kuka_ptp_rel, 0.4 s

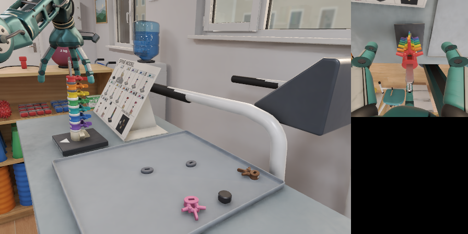R joints -45 36 88 11 -84 166, 443 392 1100, 0 0 -100, -48 -88 -1, 148, tips 0 -84 153, 72 42 153, -72 42 153. Torso joints 840. Base. Camera 272 -439 1231, 55 77 -31, 82 -57 4

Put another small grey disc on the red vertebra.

PTP_REL {A1 0.75, A2 0.22, A3 0.78, A4 0.47, A5 -1.09, A6 -0.42}
GRIP(147.3)
SET_thumb({thumb_x 0.0, thumb_y -0.1, thumb_z -0.3})
